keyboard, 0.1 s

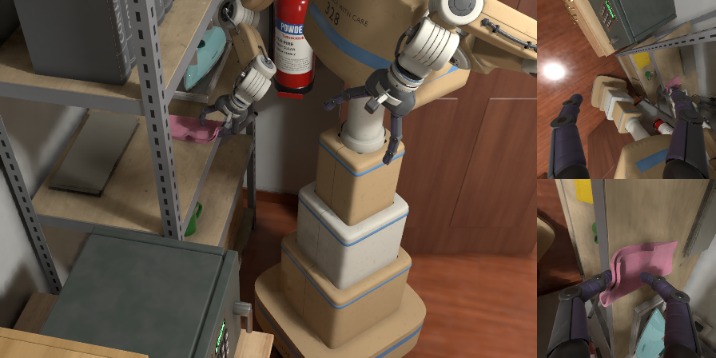R -150 1217 1429, -52 83 22, -81 -56 16, 38, tips 0 -27 146, 0 27 147. L 176 789 923, -37 91 16, -72 -39 57, 126, tips 0 75 146, 0 -74 147. Camera 2200, 1 70 71, 100 -1 0

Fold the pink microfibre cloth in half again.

R> d1 f1 x10 thumb 0 2 0 index 0 -2 0
